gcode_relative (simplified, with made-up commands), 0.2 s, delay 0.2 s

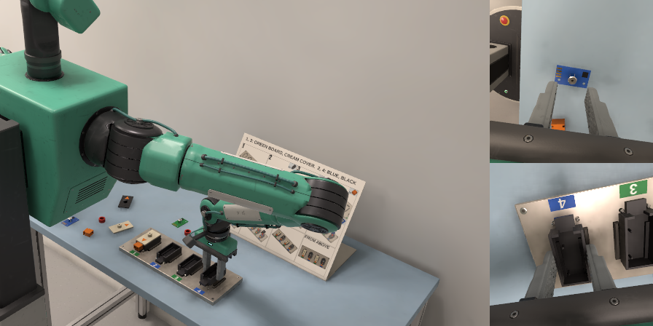R 323 -292 47, 0 1 -100, 1 100 1, 35. L 256 211 52, 0 0 -100, 100 0 0, 34. Base. Camera -720 -1058 1126, 72 48 -49, 59 -80 8

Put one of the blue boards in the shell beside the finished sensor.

T1 G91 G1 X-0.2 Y0.3 Z-5.1 A0.0 B0.0 C0.0 S24.8
T2 G91 G1 X-0.1 Y-0.1 Z-9.4
